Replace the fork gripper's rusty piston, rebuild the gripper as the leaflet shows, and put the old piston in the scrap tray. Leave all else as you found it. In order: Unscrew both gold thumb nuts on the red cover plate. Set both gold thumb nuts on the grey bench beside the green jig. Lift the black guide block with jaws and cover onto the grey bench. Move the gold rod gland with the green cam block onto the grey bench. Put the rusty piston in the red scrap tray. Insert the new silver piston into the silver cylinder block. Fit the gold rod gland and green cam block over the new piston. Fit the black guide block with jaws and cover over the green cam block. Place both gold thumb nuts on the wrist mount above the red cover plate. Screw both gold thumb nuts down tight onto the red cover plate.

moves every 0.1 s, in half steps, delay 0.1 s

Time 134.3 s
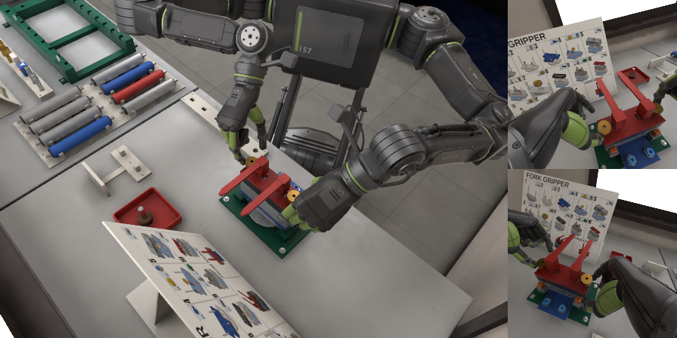C554 R502655376531590469430500429024t515521624i514576625m506544574r490540566l478539559e437618445 L522654341469590530569500572026t512483624i515428626m506456574r490459566l479462559e620635375

R466498501 L535496505t502493499
R480498502i500501500 L521498504t501501501
Ri500503501 Lt501504501
Ri500503501
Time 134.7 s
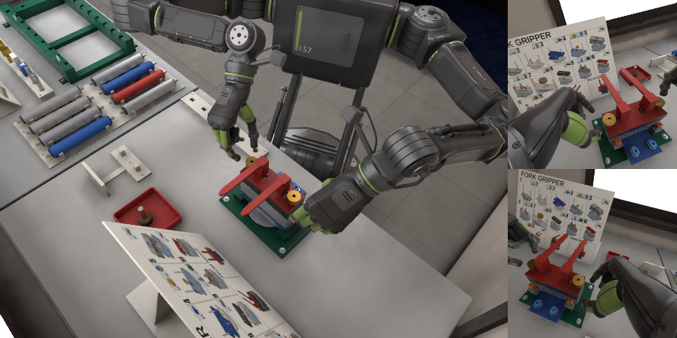C554 R497655376531590469430500429021t515520624i516569625m506543574r490540566l478539559e434619448 L527653341468590530569500572018t514475623i515428626m506456574r490459566l479462559e624635376

hold
hold
R485498471 L515498533t500501500
R473498446500502500500 L526498559500502500500
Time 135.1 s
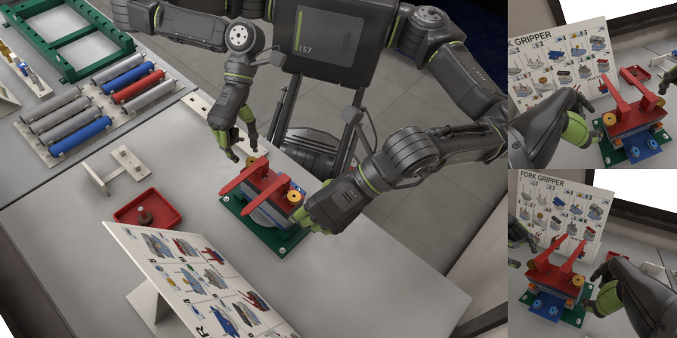C554 R497655376532590469430500429023t515520624i516572626m506544574r490540566l478539559e434620448 L527654341468590530569500572022t515479624i515428626m506456574r490459566l479461559e626635377

R490498459 L512498544
R512498486 L489498516
R521498497 L477498509
R521500497 L476498510
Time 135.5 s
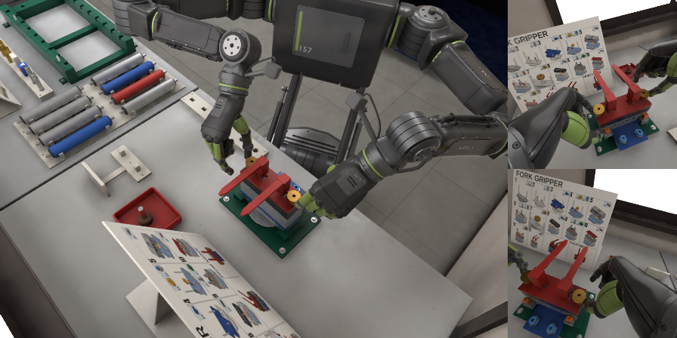C554 R495655368531590470429500429022t512521624i516572626m506544574r490540566l478539559e436620446 L530654348468590530569500572023t515479624i514427625m506456574r490459566l479461559e629636378

R519500493t506500501 L479498515
R517500490t508502501 L484500516
R511498484t509504501 L491500519i501505499
R511498487t508506500 L491498517i501506499
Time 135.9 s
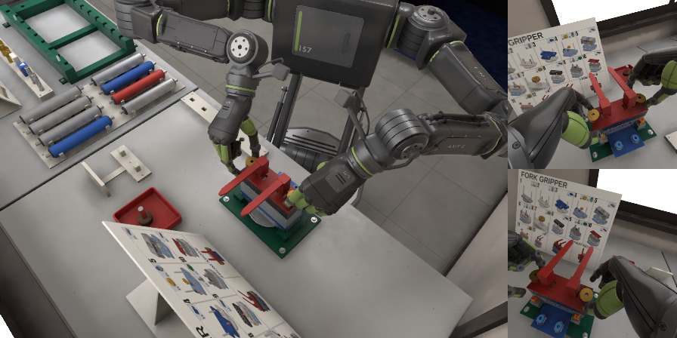C554 R499655367531590470430500429027t511516625i516572626m506544574r490540566l478539559e438620443 L525654350468590530569500572025t515479624i514423626m506456574r490459566l479461559e626635377

R522498510t506509499 L477498493i501508499
R535498535t503509499 L464498470i501508499e458492488
R521498536t499503500 L479498468i500502500
R498498524t496499500 L502498480i500498500
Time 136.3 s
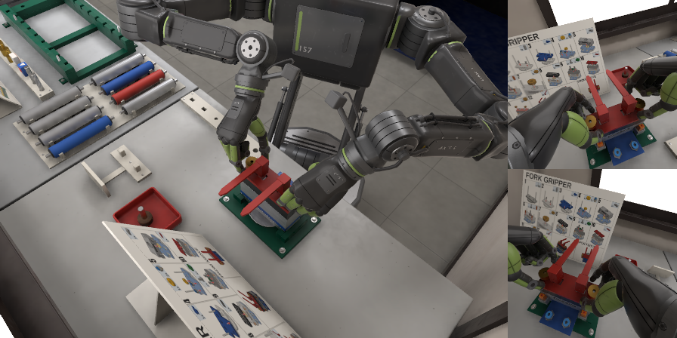C554 R505655370531590469430500429020t519523624i516573626m506544574r490540566l478539559e440618440 L520654347469590531570500572022t515480624i516430625m506456574r490459566l479461559e620634375

R488498519t496497500i499499500 L514498485
R489498520i499497499 L514498485t497496500
R493498520i499495499 L508498482
R500500519i499494499 L502498480t496493499
